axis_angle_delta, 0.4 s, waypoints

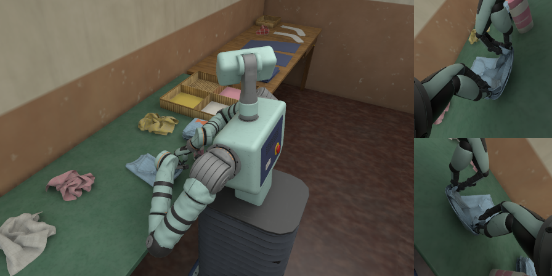R 333 -21 96, 2 0 -100, 97 23 2, 0, tips 14 36 104, 20 48 105, 2 41 106. L 353 83 95, 1 -2 -100, -80 60 -2, 0, tips 13 -32 105, 18 -41 105, 5 -40 104. Base. Camera -239 828 1016, 37 -71 -60, -88 -47 2

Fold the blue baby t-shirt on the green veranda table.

right position: 3.5 -0.9 2.5; rotation: -0.31 0.95 0.01 2.2; thumb: 0.3 2.8 -1.5; index: -0.3 -1.6 -0.8; middle: 0.2 -1.0 -0.6
left position: 3.8 -0.8 2.8; rotation: 0.70 0.71 0.00 2.5; thumb: 0.4 -3.1 -1.6; index: -0.3 2.0 -1.0; middle: -0.1 0.7 -0.4
base: 0.0 0.0 0.0
